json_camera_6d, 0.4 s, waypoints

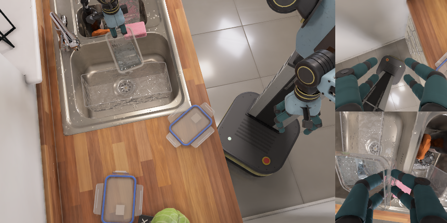R -188 -301 1117, 1 33 94, -39 -87 31, 0, tips 18 -6 131, 19 7 130, -19 7 130, -19 -7 131. L 358 37 841, 11 61 79, -98 -8 19, 49, tips 19 32 130, 19 -33 131, -19 -33 131, -19 33 131. Camera 1972, 0 -32 -95
{"right": {"position": [-0.188, -0.301, 1.117], "rotation": [-0.921, 0.370, -0.122, -0.389, -0.867, 0.312], "gripper": 0.000, "thumb": [0.018, -0.006, 0.131], "index": [0.019, 0.007, 0.130], "middle": [-0.019, 0.007, 0.130], "ring": [-0.019, -0.007, 0.131]}, "left": {"position": [0.358, 0.037, 0.841], "rotation": [-0.175, 0.790, -0.588, -0.979, -0.075, 0.191], "gripper": 0.049, "thumb": [0.019, 0.032, 0.130], "index": [0.019, -0.033, 0.131], "middle": [-0.019, -0.033, 0.131], "ring": [-0.019, 0.033, 0.131]}}

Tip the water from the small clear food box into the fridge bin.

{"right": {"position": [-0.188, -0.303, 1.113], "rotation": [-0.921, 0.369, -0.125, -0.388, -0.897, 0.212], "gripper": 0.000, "thumb": [0.018, 0.018, 0.115], "index": [0.019, -0.026, 0.106], "middle": [-0.019, -0.026, 0.107], "ring": [-0.019, 0.029, 0.103]}, "left": {"position": [0.358, 0.037, 0.841], "rotation": [-0.175, 0.790, -0.588, -0.979, -0.075, 0.191], "gripper": 0.050, "thumb": [0.019, 0.033, 0.130], "index": [0.019, -0.033, 0.131], "middle": [-0.019, -0.032, 0.131], "ring": [-0.019, 0.034, 0.131]}}
